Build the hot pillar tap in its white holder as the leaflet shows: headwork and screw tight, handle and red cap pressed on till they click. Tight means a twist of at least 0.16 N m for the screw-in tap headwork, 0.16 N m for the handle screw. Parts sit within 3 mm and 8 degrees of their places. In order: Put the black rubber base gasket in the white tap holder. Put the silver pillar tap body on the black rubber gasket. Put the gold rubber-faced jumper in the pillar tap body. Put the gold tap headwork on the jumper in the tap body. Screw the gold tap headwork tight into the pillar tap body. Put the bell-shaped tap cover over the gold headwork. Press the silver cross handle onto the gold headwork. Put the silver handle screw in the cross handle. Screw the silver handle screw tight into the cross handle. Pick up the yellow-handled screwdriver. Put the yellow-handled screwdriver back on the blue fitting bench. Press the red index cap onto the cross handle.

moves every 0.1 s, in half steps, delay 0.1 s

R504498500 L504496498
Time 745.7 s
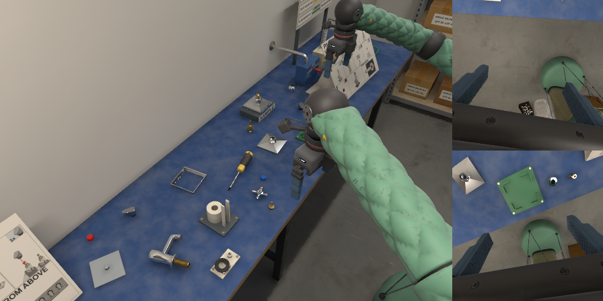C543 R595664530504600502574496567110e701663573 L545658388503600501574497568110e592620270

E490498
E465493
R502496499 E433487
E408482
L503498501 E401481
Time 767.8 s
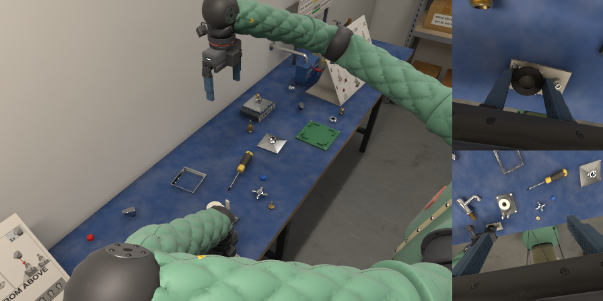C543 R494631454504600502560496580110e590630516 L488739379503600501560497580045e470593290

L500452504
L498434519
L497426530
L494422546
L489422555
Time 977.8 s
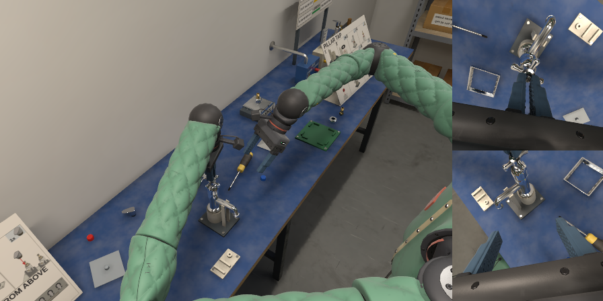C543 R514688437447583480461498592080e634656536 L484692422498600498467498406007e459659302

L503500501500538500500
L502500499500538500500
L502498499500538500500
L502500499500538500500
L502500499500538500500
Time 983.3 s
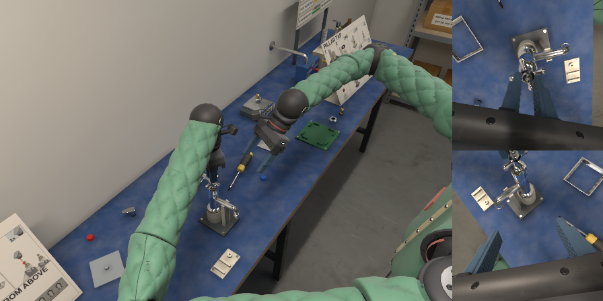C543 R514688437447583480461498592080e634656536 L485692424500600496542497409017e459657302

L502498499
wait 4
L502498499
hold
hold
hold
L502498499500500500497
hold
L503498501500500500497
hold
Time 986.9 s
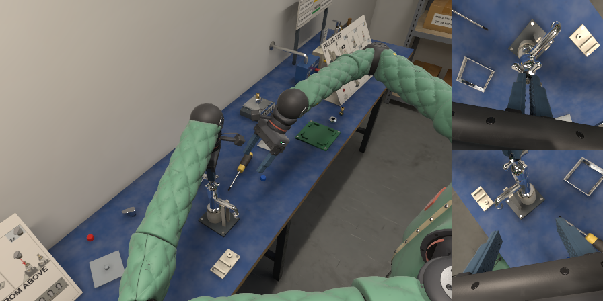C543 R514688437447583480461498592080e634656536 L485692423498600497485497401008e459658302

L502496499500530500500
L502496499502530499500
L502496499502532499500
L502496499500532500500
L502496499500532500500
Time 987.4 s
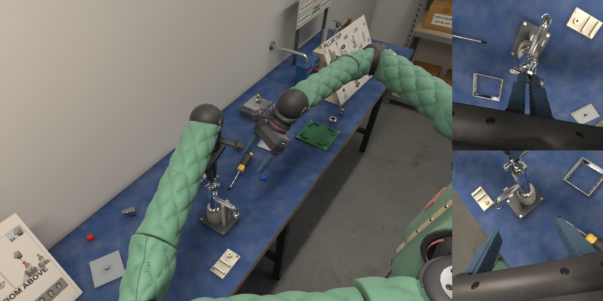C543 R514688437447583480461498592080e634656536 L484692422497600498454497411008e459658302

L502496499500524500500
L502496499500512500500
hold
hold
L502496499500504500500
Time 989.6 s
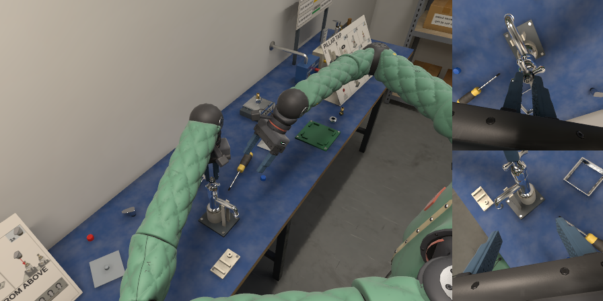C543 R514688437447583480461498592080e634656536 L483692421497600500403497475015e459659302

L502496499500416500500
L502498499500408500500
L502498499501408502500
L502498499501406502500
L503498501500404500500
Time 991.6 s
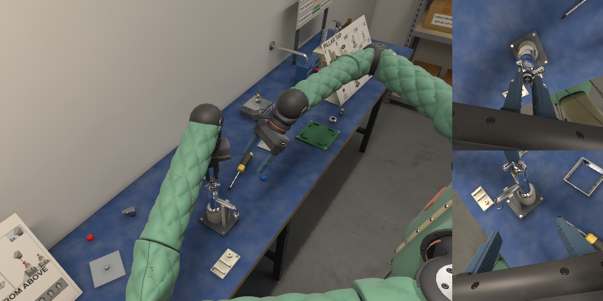C543 R514688437447583480461498592080e634656536 L483692425503600499597497523015e460666304

hold
hold
L502498499501500502497
hold
L502496499500500500500
L502496499500500500497
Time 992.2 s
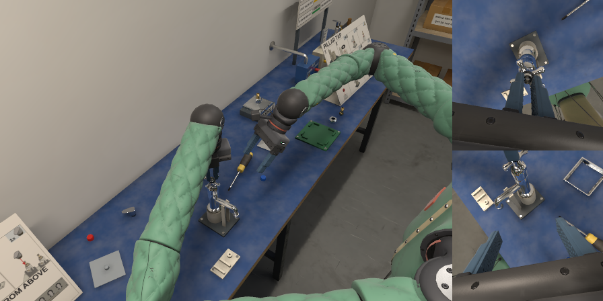C543 R514688437447583480461498592080e634656536 L483692425503600499597498525012e460667304

hold
L502498499500500500497
hold
hold
hold
hold
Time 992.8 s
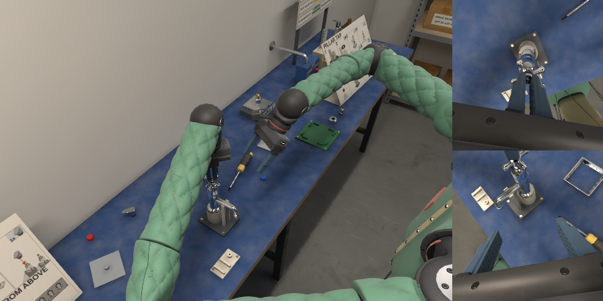C543 R514688437447583480461498592080e634656536 L483692425503600499597498525008e460666304

hold
hold
L502498499500512500500
L502498499500542500500
L502498499500568500500
L502496499500580500500
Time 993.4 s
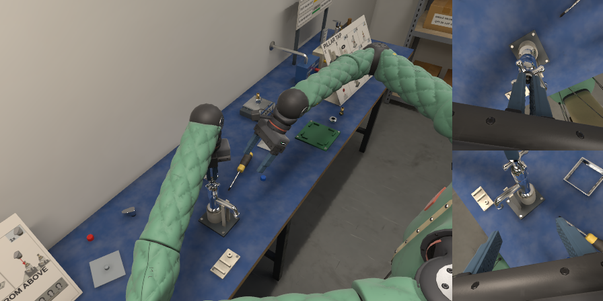C543 R514688437447583480461498592080e634656536 L483692425503600499599497512008e460666304

L502496499500582500500
L502496499500582500500
L502496499500584500500
L504496498500582500500
L504496498500580500500
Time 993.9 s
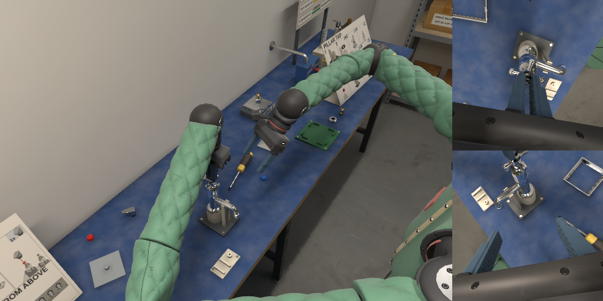C543 R514688437447583480461498592080e634656536 L484692425501600497581497441008e459666304

L502496499500584500500
L502496499500582500500
L502496499500582500500
L502496499500582500500
L502496499500582500500
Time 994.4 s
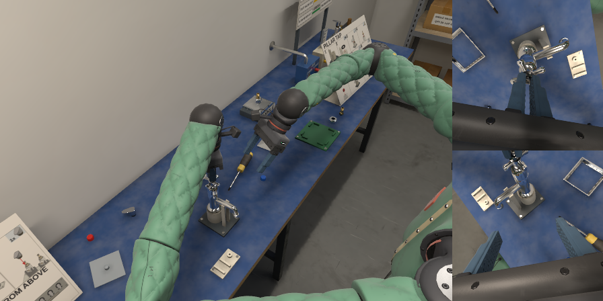C543 R514688437447583480461498592080e634656536 L485692423499600497520497402008e459666304

L502496499500580500500
L502496499500582500500
L502496499500582500500
L502498499500582500500
L502498499500580500500
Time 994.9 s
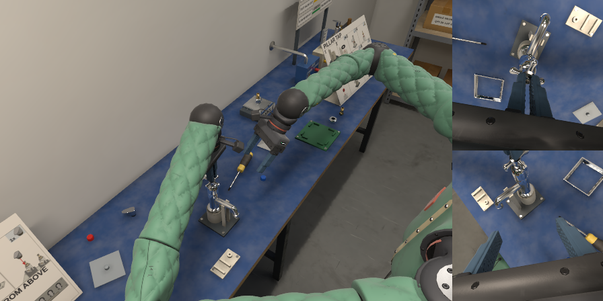C543 R514688437447583480461498592080e634656536 L484692422497600498448497415008e459665304

L502496499500580500500
L502496499500582500500
L502498499500570500500
L502498499500540500500
hold
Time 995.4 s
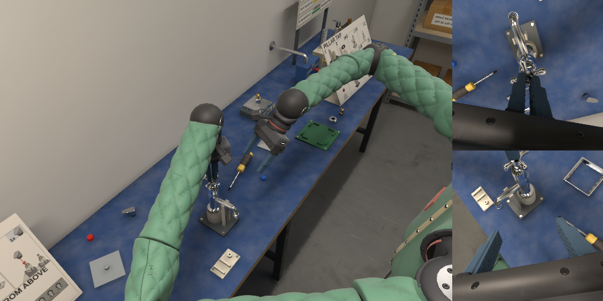C543 R514688437447583480461498592080e634656536 L483692422497600500405497470008e459665304

hold
L502498499500500500507
hold
hold
hold
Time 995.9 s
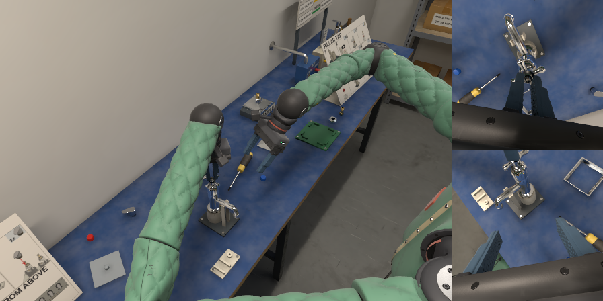C543 R514688437447583480461498592080e634656536 L483692421497600500403497476012e459665304

hold
hold
L502496499500486500500
L502496499500450500500
L504496498500420500500
L504498498501408502500
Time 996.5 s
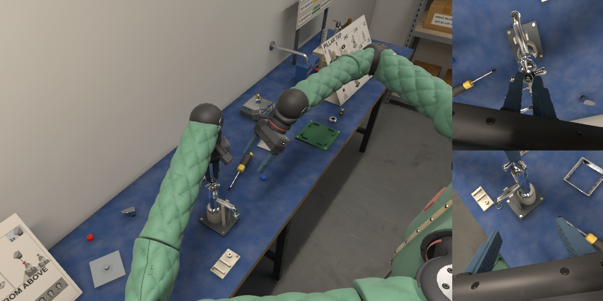C543 R514688437447583480461498592080e634656536 L483692422497600499408497460015e459665304

L502498499501406502500
L502498499500406500500
L502496499500406500500
L502498499500406500500
L502496499500406500500
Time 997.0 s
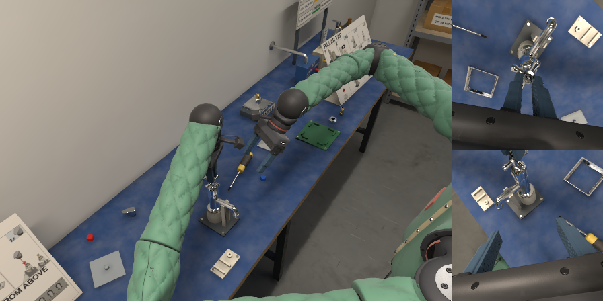C543 R514688437447583480461498592080e634656536 L485692423498600497477497403015e460668304

L502496499500404500500
L502496499500404500500
L504498498500406500500
L504498498500406500500
L502498499498406501500
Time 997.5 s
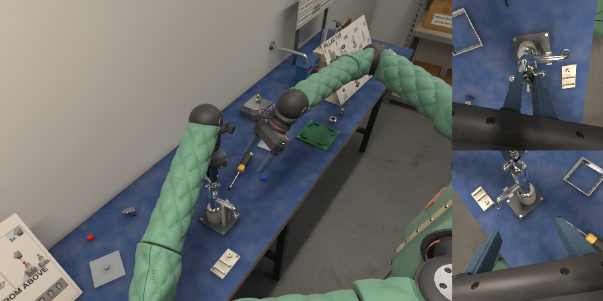C543 R514688437447583480461498592080e634656536 L485692424501600497552497415015e460670305

L502498499498404501500
L502496499500406500500
L502496499500406500500
L502498499500406500500
L502498499501414502500
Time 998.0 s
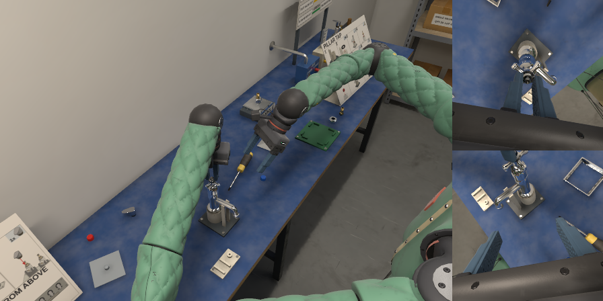C543 R514688437447583480461498592080e634656536 L484692425503600498600497493015e461673305

L502498499501448502500
hold
hold
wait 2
L502496499500500500497
hold
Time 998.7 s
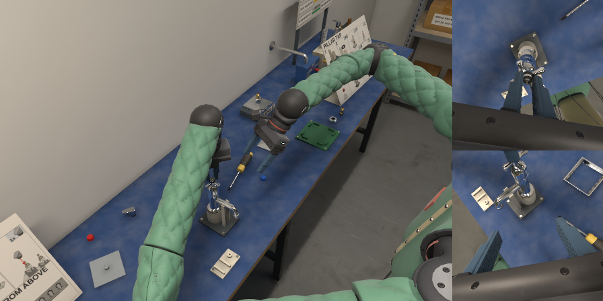C543 R514688437447583480461498592080e634656536 L483693425503600500597497525015e461675306

hold
L504496498500500500497
hold
L502498499500500500497
hold
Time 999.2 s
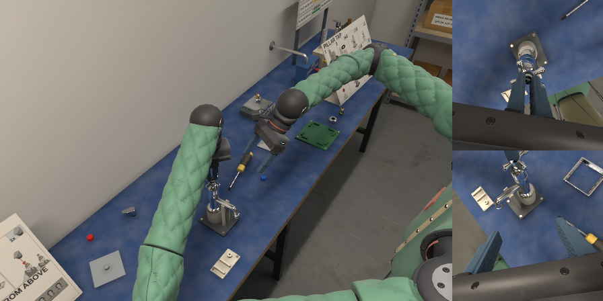C543 R514688437447583480461498592080e634656536 L483692425503600500597497525008e461675306

hold
hold
hold
hold
hold
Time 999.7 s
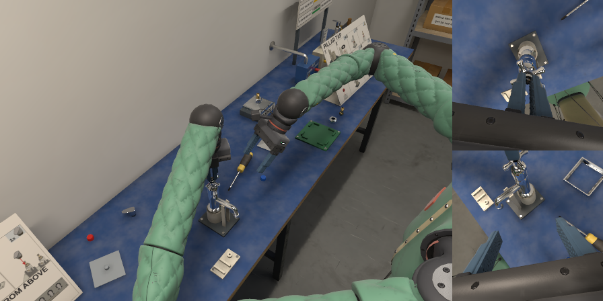C543 R514688437447583480461498592080e634656536 L483692425503600500597497525008e461675306

L504496498500508500500
L504496498500536500500
L502498499500566500500
L502498499500580500500
L502496499500580500500
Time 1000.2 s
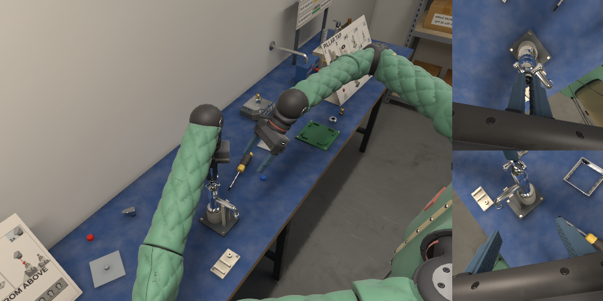C543 R514688437447583480461498592080e634656536 L484692425503600498600497493008e461674306

L502496499500584500500
L502496499500584500500
L503496496500582500500
L503498496500582500500
L502498499500582500500
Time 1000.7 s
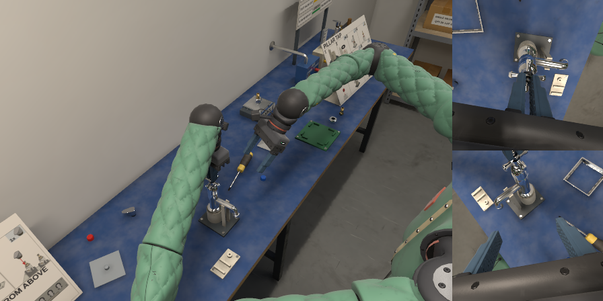C543 R514688438447583480461498592080e634656536 L485692424501600497568497427008e461673305

L502496499500580500500
L502496499500580500500
L501496497500582500500
L501496497500582500500
L502496499500582500500
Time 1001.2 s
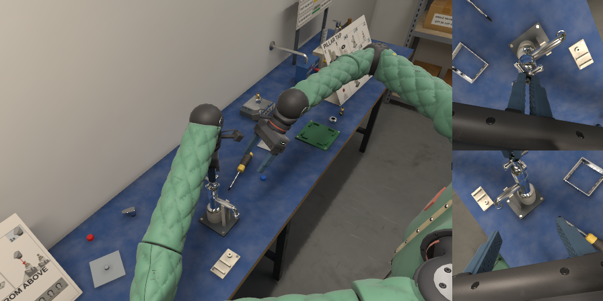C543 R514688437447583480461498592080e634656536 L485693423499600496500496400008e460671305

L502496499500580500500
L501496497500582500500
L501496497500582500500
L502498499500580500500
L502498499500582500500
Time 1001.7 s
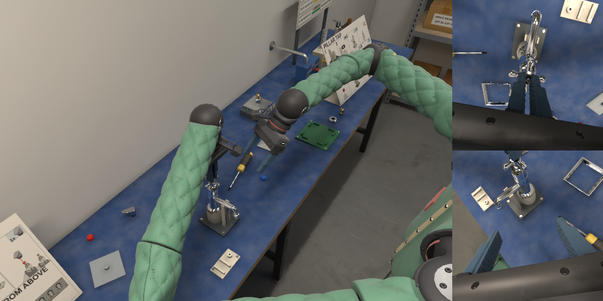C543 R514688437447583480461498592080e634656536 L484693422497600498432496426008e460670305

L502496499500584500500
L501496497500576500500
L502496499500546500500
L502496499
hold
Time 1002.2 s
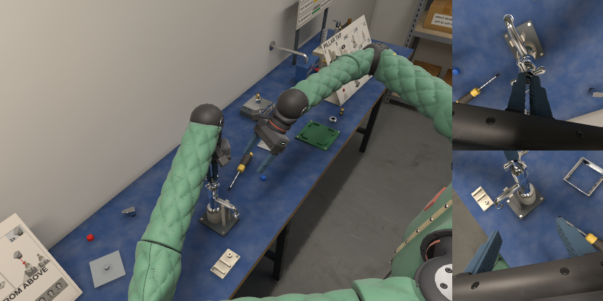C543 R514688437447583480461498592080e634656536 L483693421496600500403497476008e460669305

hold
L502498499500500500507
hold
hold
hold
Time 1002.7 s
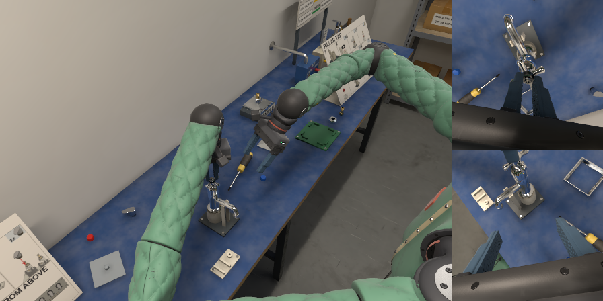C543 R514688437447583480461498592080e634656536 L483693421497600500403497476015e460669305

hold
L504496498500492500500
L504496498500458500500
L502496499500424500500
L502498499500408500500
L502498499501406502500
